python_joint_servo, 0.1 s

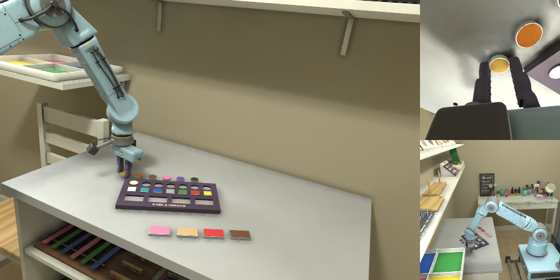R joints 7 53 -11 98 9 35 -28, 579 -137 20, 0 0 -100, -19 -98 0, 24. Torso joints 530. Camera -145 -758 478, 86 39 -34, 45 -89 10
arm.servo_j([0.126, 0.928, -0.195, 1.716, 0.162, 0.613, -0.484])
arm.gripper.move(0.024)
torso.move(0.530)

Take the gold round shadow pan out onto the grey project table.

arm.servo_j([0.129, 0.935, -0.193, 1.713, 0.164, 0.609, -0.485])
arm.gripper.move(0.040)
